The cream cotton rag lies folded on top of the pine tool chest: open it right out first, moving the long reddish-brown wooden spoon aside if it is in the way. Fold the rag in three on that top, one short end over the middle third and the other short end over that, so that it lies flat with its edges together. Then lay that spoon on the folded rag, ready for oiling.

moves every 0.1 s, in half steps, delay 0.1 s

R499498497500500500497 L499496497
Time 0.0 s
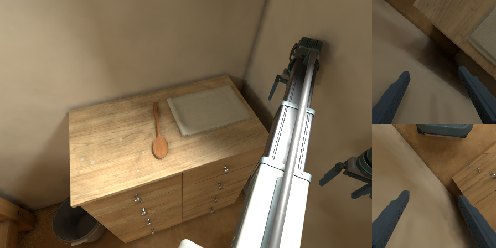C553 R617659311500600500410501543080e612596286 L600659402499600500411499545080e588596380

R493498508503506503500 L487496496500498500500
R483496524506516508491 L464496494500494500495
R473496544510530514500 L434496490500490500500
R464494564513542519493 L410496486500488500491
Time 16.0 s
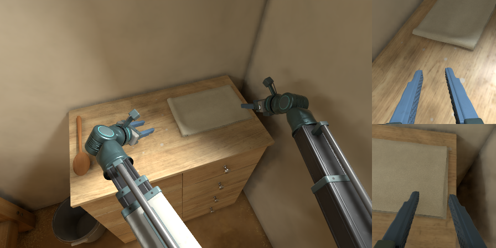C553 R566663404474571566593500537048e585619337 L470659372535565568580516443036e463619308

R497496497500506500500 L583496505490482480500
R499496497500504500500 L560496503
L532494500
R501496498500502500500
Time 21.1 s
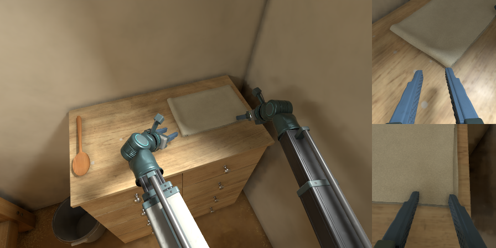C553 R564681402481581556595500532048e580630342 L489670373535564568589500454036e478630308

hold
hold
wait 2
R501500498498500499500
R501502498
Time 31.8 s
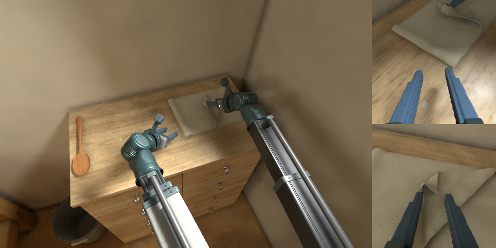C553 R530673416468569565589500545035e558630351 L489670373535564568589500454036e478630308

R513482492509502505500 L511494504506506508500
R529466484516506508500 L522494510509514516505
R547458474522508510500 L533492515516524527500
R560456467522506510503 L536492519522528535503
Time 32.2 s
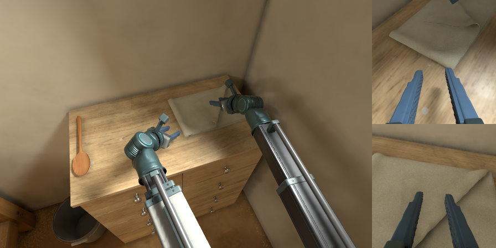C553 R534669414467563570590500543035e561630347 L492670375535564568585509448036e480630308

R572470461515504507500 L536492519523530539500
R579486455506502502505 L531492515522530541500
R583496448 L527492513522530541500
R588498441 L524492510521532539503
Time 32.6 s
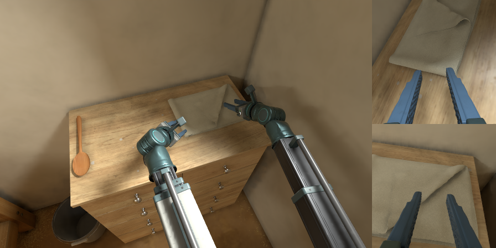C553 R550665406467556576591500540040e573630334 L498669379532562571564541435039e486630310

R589498437 L522492510519532538500
R588498435500500500503 L520494509519532536504
R588500433 L521494507519532538500
R587500430498500499500 L521494507519530538506
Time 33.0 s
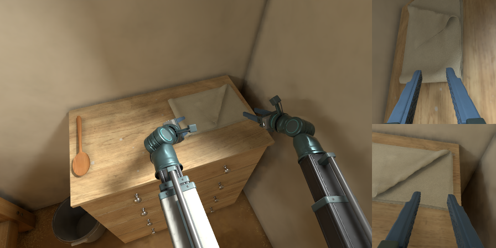C553 R568665393467556576591500540043e589630322 L503668381532561572533564431043e490630312

R583500429 L524494510518528540500
R579500430 L526494511519528542500
R572500436 L528496512518524546500
R565500440498502499503 L532496513517522548500
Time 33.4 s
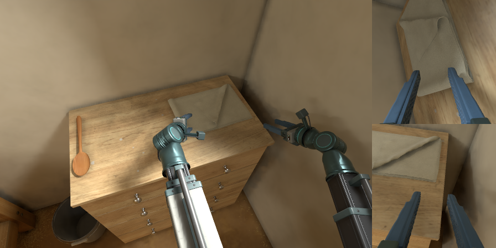C553 R586665379467557575591500540043e603630308 L508668384529560574497578438045e495630313

R556502441 L539496515517518550500
R548504440496500499505 L545498517514516551503
R541508440494500498500 L557500519511514550500
R538510437495500496500 L570498524508514551500
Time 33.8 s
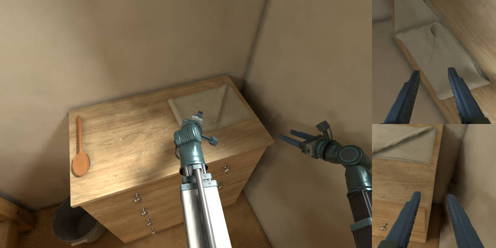C553 R597666367467558574592500540048e613630296 L517668388517561578460576449045e506630313

R535512434493500496500 L580498527507514553500
R531512432492500497500 L584498526503514554500
R526510435494500498500 L588500528501514553500
R524508436494500498500 L588502528497516552500
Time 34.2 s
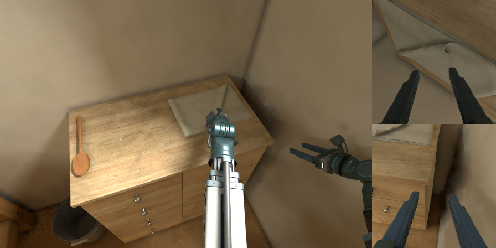C553 R605669353468562572592500540048e618630285 L534668394501561579429556458048e526630318

R521504444496498499500 L583504524493518552500
R519500451 L578508520489518551500
R514498458500494500500 L574516519482518547500
R511498461500490500500 L572520518477514543500
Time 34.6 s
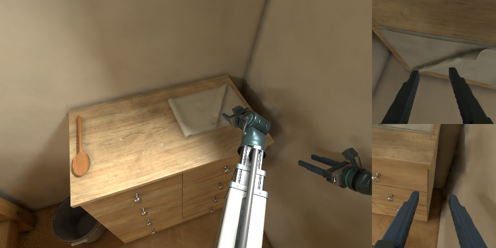C553 R609670342468564570591500541048e621630275 L551670399487564576409523466048e547630326

R510498470500490500500 L563520515479506531500
R505498479500490500500 L549516510484500516500
R502498488 L527510503490498505500
L509502499
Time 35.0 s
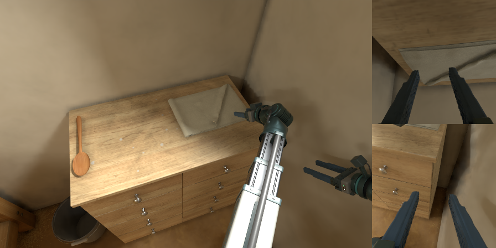C553 R611670336463564567588501548048e624630270 L564674402477570568405500468048e565630337

hold
L499498497500500500500
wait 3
L498496499
R497498497 L497496501
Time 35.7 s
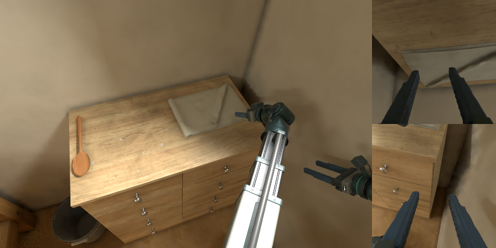C553 R611670336463564567588501548048e625630270 L564674402477571567406500467048e566630338

hold
L498498499
hold
hold
L503504499496500499500
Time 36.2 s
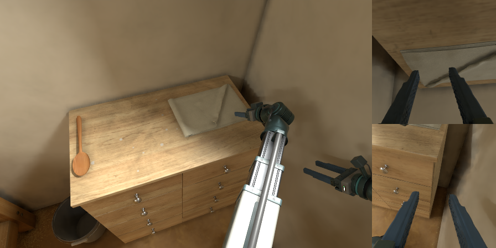C553 R611670336463564567588501548048e624630270 L564674402477571567406500467048e566630338

L508512503491500497500
L510522508485500495500
L512526508481500494500
L510524508483500494500
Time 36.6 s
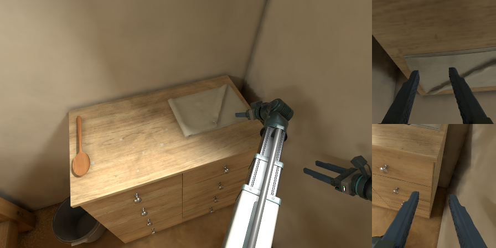C553 R611670336463564567588501548048e624630270 L565678403479577561405500467048e567630342

L509516505487500496500
L504512501489500496500
L503508499493500496500
L501504498495500496500
